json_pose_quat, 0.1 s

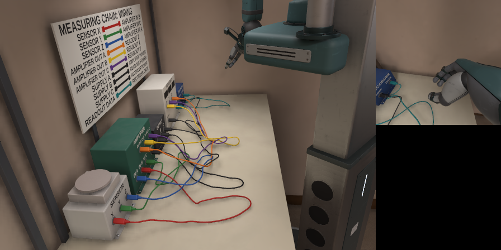R 535 -163 220, 46 32 -82, 45 -89 -10, 26, tips 15 26 124, 24 67 125, 7 67 125. Base. Camera -384 785 567, 72 -53 -44, -63 -77 -9
{"arm": {"position": [0.535, -0.163, 0.220], "rotation": [0.113, -0.932, -0.210, -0.274], "gripper": 0.026, "thumb": [0.015, 0.026, 0.124], "index": [0.024, 0.067, 0.125], "middle": [0.007, 0.067, 0.125]}, "base": [0.000, 0.000, 0.000]}

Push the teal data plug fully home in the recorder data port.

{"arm": {"position": [0.597, -0.149, 0.197], "rotation": [0.123, -0.925, -0.242, -0.268], "index": [0.023, 0.067, 0.125]}, "base": [0.000, 0.000, -0.001]}
